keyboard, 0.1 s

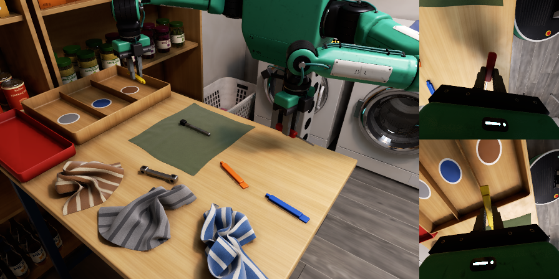R -252 427 982, 0 100 1, 78 0 62, 15. L 221 487 731, 0 100 0, 78 0 62, 17. Base. Camera 551, 0 58 81, 100 1 0

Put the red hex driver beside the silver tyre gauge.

R> x3 L> a17 r2 w5 q1 x3
